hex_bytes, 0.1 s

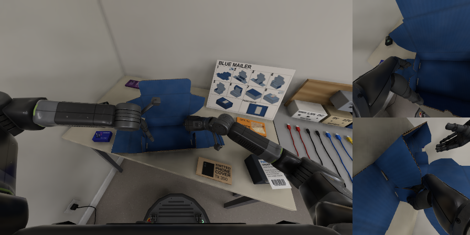R 77 559 417, -7 73 68, -100 -1 -10, 0, tips 14 40 123, 21 53 126, 5 53 125, -13 51 122, -28 48 109. L -140 469 314, 25 97 0, 61 -16 -77, 96, tips 15 12 123, 21 -102 125, 4 -106 125, -12 -107 121, -28 -104 102. Base. Head 0 49. Camera 1410, 0 76 65, 100 0 0

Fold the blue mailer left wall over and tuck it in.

800800800800800800FFF80080080080080080080080080080080080080080080083585080E85B7B58BE000800800800800800800800800800800800800800800800800800800800800
